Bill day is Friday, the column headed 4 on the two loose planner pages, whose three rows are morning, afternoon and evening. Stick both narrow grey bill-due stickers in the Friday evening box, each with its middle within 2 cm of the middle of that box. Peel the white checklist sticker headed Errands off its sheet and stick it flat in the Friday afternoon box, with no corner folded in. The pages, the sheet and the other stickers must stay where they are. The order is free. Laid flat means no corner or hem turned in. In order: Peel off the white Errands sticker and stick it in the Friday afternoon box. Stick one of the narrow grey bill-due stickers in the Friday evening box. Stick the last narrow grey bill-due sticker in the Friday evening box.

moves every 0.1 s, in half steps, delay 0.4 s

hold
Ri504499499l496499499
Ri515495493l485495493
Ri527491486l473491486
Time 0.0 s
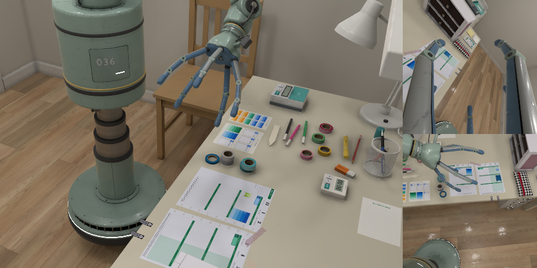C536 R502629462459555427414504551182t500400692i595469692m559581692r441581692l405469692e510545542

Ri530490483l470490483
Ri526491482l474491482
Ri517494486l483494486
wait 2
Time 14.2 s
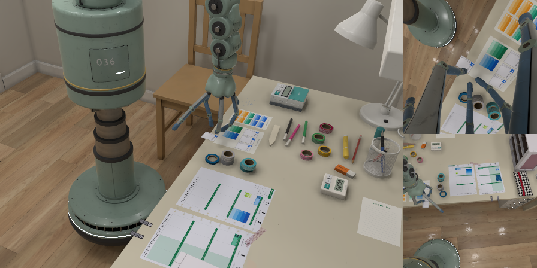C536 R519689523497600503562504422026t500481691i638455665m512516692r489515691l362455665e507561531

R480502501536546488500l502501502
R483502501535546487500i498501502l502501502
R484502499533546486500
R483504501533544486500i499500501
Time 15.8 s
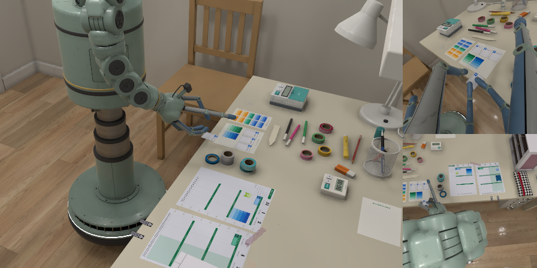C536 R510688527574557535464578448024t500482691i633457670m511515691r489515691l367457670e442591493

R486514515516552508500e441540554
R486516515516552513500e452536562
R487526513515548514500e479538553
R485536512513540513500e515538531
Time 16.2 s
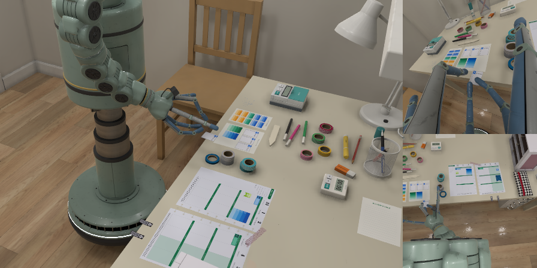C536 R507690528585552512451585479024t500482691i633457670m511515691r489515691l367457670e426601498

R487544508506524509500e549534501
R491546503e565530485
R498528499e546518487
hold
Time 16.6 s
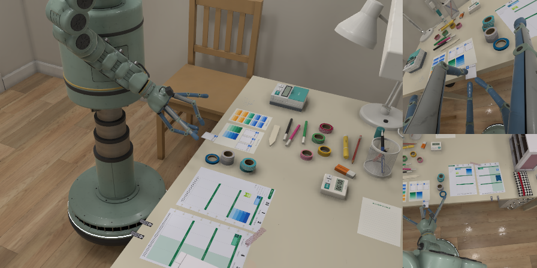C536 R504694529579560486441580508024t500482691i633457670m511515691r489515691l367457670e416610511

hold
hold
hold
hold
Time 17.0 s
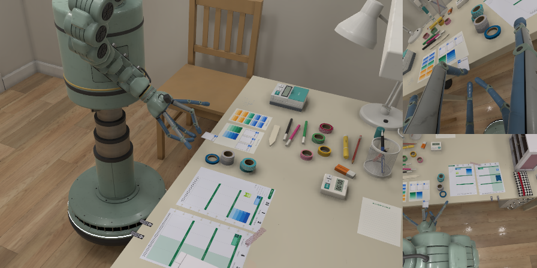C536 R502702529577562482440579513024t500482691i633457670m511515691r489515691l367457670e426616510

R514500497t500504499i499500501m498497499r502497499l501500501
R527500496t500508497i494502505m496494498r505494497l507502505
R533500493t500509497i491503507m495493498r505493497l509503507
R530500494t500496502i507498494m502502501r498503501l493498493
R519498496
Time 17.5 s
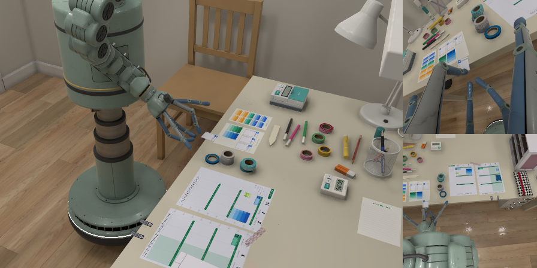C536 R502702529576562482439578513024t500482691i633457670m511515691r489515691l367457670e426616510

Rm504505502
hold
Rt500503500m499499500r501498500
Rt500505500m497497500r503497500
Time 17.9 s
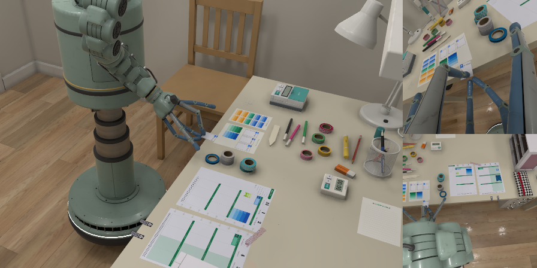C536 R508702528577562483439578513010t500489689i628458675m507510689r493509689l373459675e437614510

Rt500505500
Rt500505500m498497500r503497500
Rt500505500m497497500r503496500
Rt500505500m498497500
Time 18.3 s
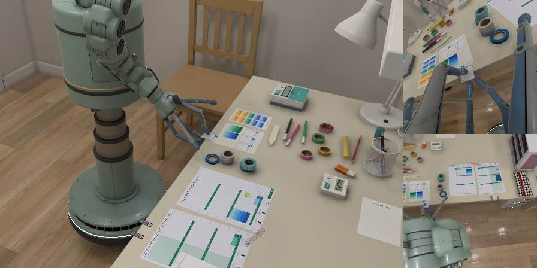C536 R509702528576562482440579513023t500483692i638455666m511514691r489515691l362455665e438614510

Rt500505500m498497500r503496500
Rt500505500m497496500r503496500
Rt500505500
Rt500506500m497496500r503496500
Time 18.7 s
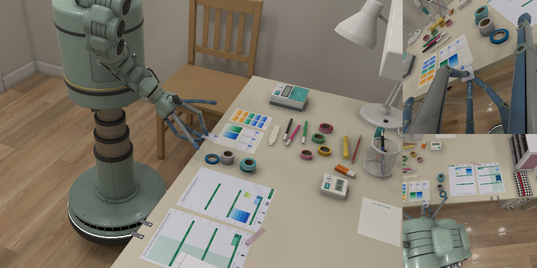C536 R509702528576562482440579513011t500490691i638455666m508510691r493510691l362455665e438614510

Rt500507499m497496500r504495499
R501502498t500503499m497495500r504494499
Rm496495499r505493498
Rm496494499r506492498
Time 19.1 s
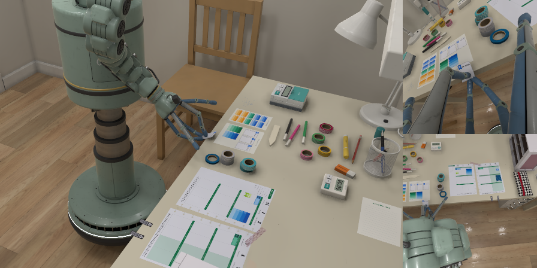C536 R509702528576562482440579513003t500494692i638455666m505507692r495507692l362455665e438614510

R504494498t500505498m498497499r503496498
R507480497t500510496i499500501m495494497r505493496l501500501
R514468497t500515494i495502505m493490495r507490494l504501504e483480494
R518464498t500517492i490503508m491488493r509488493l508503507e496478488
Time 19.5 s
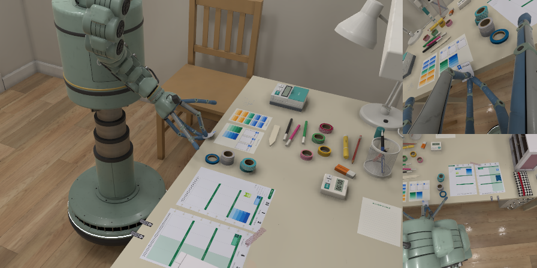C536 R509702528577562482440579513000t500494693i638455666m503505693r496506693l362455665e438614510

R522466495t500516493i489503509l509503507e509476487
R524466492i491503507l509503507e511472490
R521474497i491503507m492489494l509503507
R510488499i491503507l509503507
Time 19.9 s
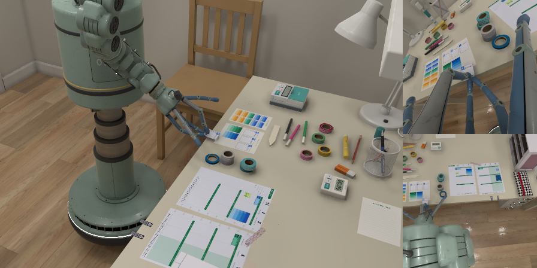C536 R511697528576562482439578514000t500495693i635456668m503505693r496506693l364456667e435611509

R503496499i490503506l510503506
Ri493502505l510503506
Ri495502503l510503506
Ri494502503l507502504
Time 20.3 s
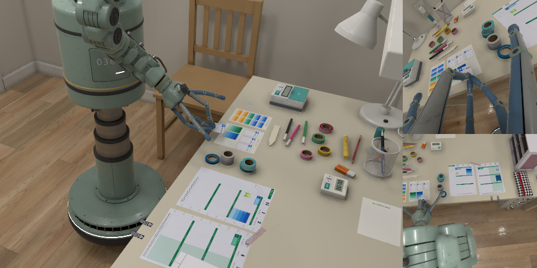C536 R515691527576562482439578514000t500496693i622460679m503504692r496506693l376460677e437606508

Ri499500500l508502504
Ri498501501l508503504
Ri496501502
Ri495502502
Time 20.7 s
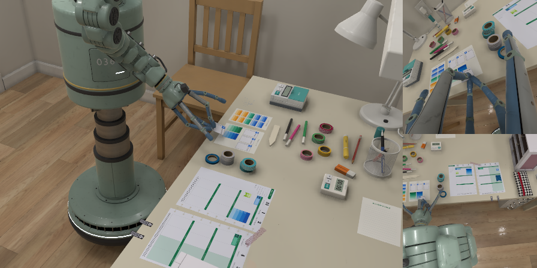C536 R515691527576562482439578513000t500496693i613463685m503504692r496506693l388464684e437606508

hold
Ri497501501
Ri496501502
hold
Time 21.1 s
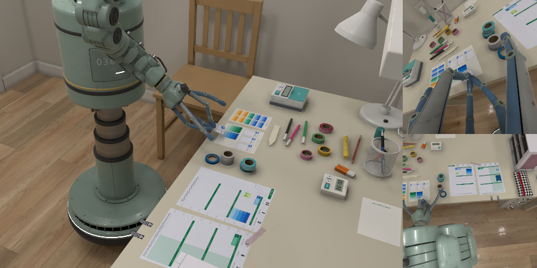C536 R515691527576562482440579513000t500496693i609465687m503504692r496506693l397466688e437606508

hold
hold
hold
hold
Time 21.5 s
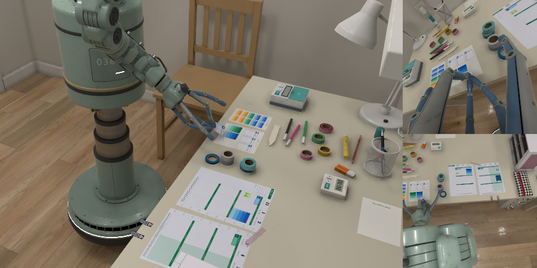C536 R515691527576562482440579513000t500496693i604466689m502503692r496506693l397467689e437606508

hold
hold
hold
hold
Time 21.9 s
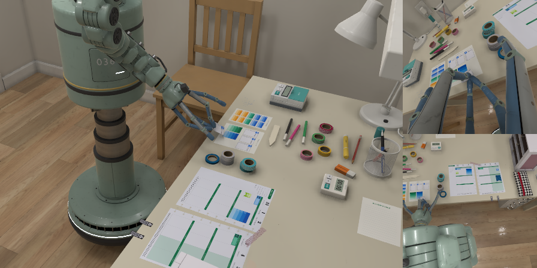C536 R515691527576562482440579513000t500496693i603467690m502503692r495506693l397467689e437606508

hold
hold
hold
hold
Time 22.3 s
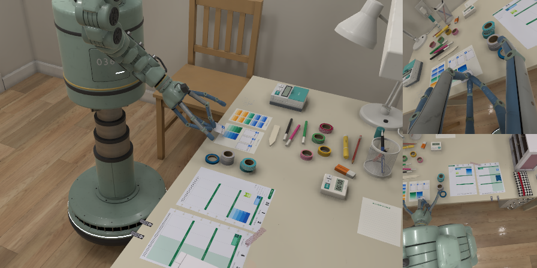C536 R515691527576562482440579513000t500495693i603467690m502503692r496506693l397467689e437606508

hold
hold
hold
hold
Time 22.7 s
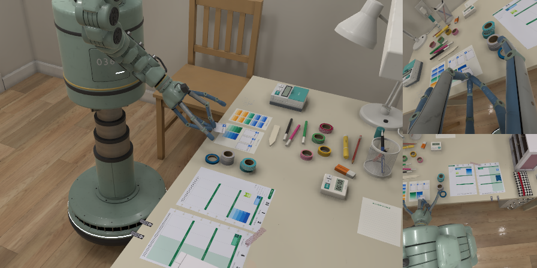C536 R515691527576562482440579513000t500495693i603467690m502503692r496506693l397467689e437606508

hold
hold
hold
hold
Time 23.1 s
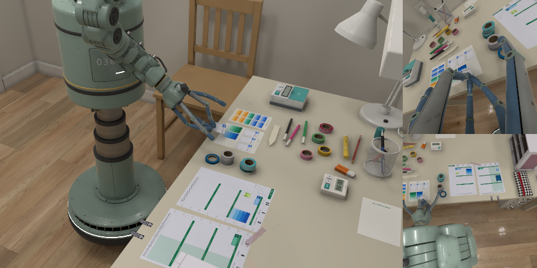C536 R515691527576562482440579513000t500496693i603467690m503504692r496506693l397467689e437606508

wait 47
R498490477501502503500
R495476453
R490464424498504503500
R485460409497504505500e464434467
R487462391497504508500e486420462
R485470380497504508500e498422463
R484482378496504509500
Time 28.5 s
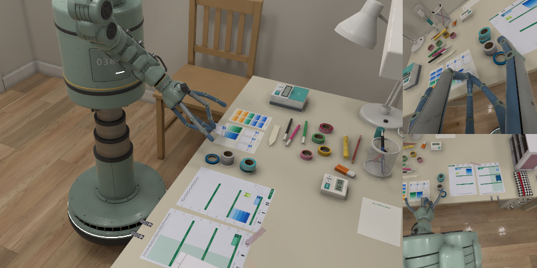C536 R515687520575563481438578514000t500496693i603467690m503504692r496506693l397467689e434602506

R482492374495506508500e516448472
R486498376496508509500e532454473
R485498373496508509500e542460468
R485498373495508511500e548464467
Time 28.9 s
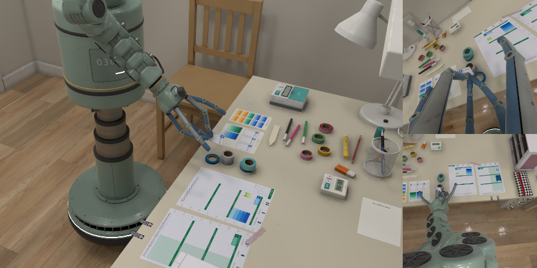C536 R511681496571566478435575514000t500496693i603467690m503504692r495506693l397467689e430587499

R483500372493508510500e547476464
R486502371493508510500
R486504371493508510500
R485516373493508510500
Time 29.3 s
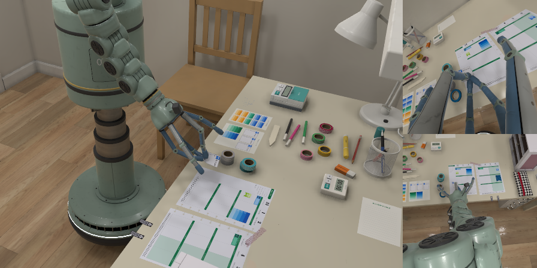C536 R507680470567570474431571515000t500496693i603467690m503504692r495506693l397467689e435577492

R486526379493506510500
R487532391493506507500
R491536408494506506500
R496538433495506504500
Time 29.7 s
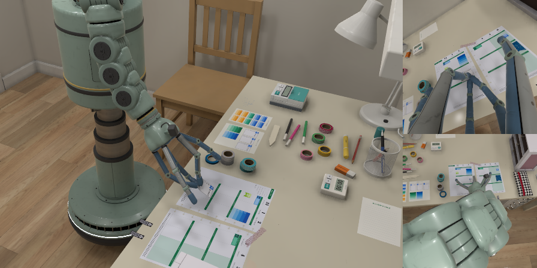C536 R503681442561573469427567516000t500496693i603467690m503503692r495506693l397467689e444574483

R504534457
R506524483
R505512496
hold
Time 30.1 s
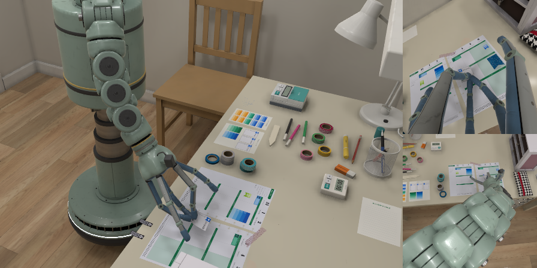C536 R501688420555576466424563516000t500496693i603467690m503504692r495506693l397467689e446583475

hold
hold
R501502503
hold
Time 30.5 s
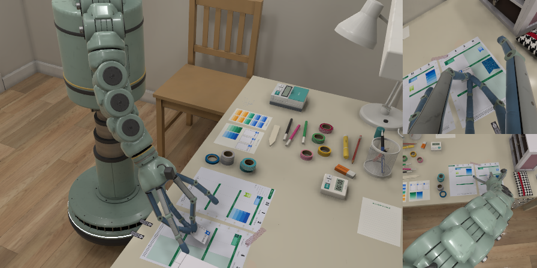C536 R501691416555575464424563516000t500496693i603467690m503504693r495506693l397467689e446590474

hold
hold
hold
hold
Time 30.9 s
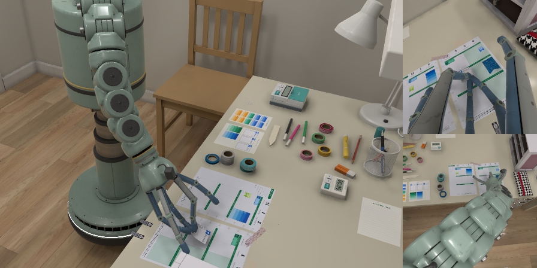C536 R501691416555575464424563516000t500496693i603467690m503504693r495506693l397467689e447590474

hold
hold
hold
hold
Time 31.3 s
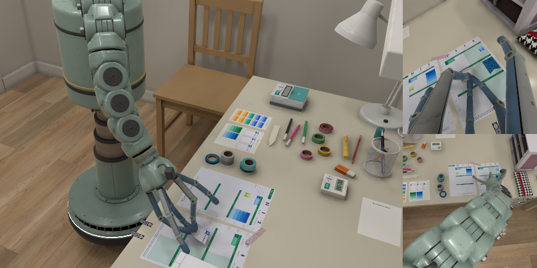C536 R501692416555575464424563516000t500496693i603467690m503504693r495507693l397467689e447590474

hold
hold
hold
hold
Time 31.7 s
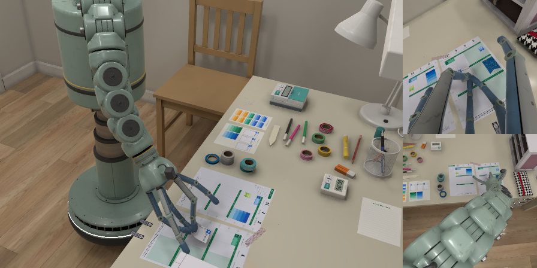C536 R501692416555575464424563516000t500496693i603467690m503504693r495506693l397467689e447590474

hold
hold
hold
hold
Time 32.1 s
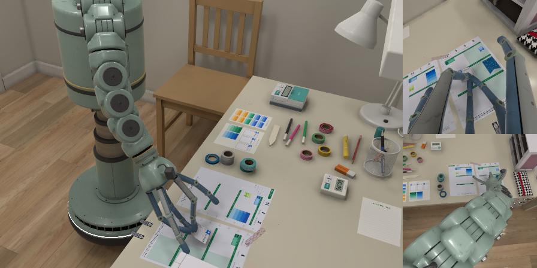C536 R501692417555575464424563516000t500496693i603467690m503504693r495507693l397467689e447590474

hold
hold
hold
hold
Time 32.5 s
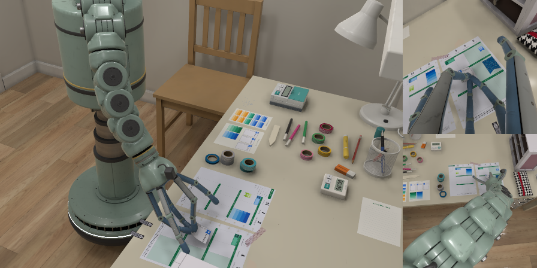C536 R501692417555575464424563516000t500496693i603467690m503504693r495507693l397467689e447590474

hold
hold
hold
hold
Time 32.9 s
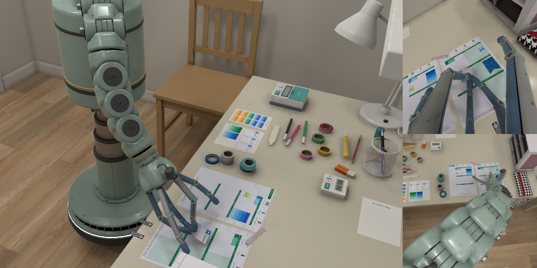C536 R501692417555575464424563516000t500496693i603467690m503504693r495507693l397467689e447590474

hold
hold
hold
hold
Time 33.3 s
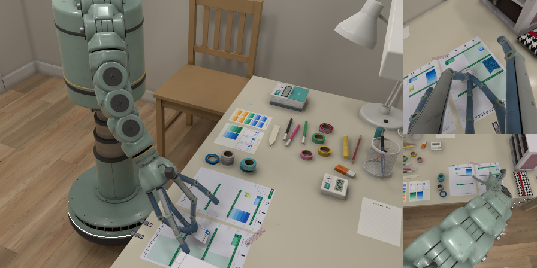C536 R501692417555575464424563516000t500496693i603467690m503504693r495507693l397467689e447590474

hold
hold
hold
hold
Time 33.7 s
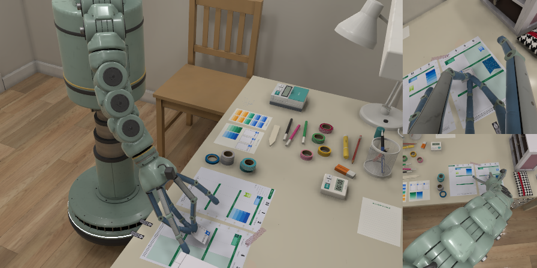C536 R501692417555575464424563516000t500496693i603467690m503504693r495507693l397467689e447590474

hold
hold
hold
hold
hold
